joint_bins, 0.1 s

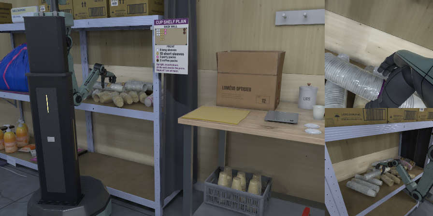R joints 24 4 128 15 -74 7, 607 -136 957, 43 16 -89, 85 -39 34, 86, tips 20 3 149, 27 109 150, 5 108 150, -16 110 145. Torso joints 603. Base. Camera -1814 -900 1326, 97 11 -23, 11 -99 -1

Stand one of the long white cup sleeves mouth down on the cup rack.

127 127 125 128 132 128 191 128 128 128 128 128 128 128 128 128 128 128 128 128 128 128 128
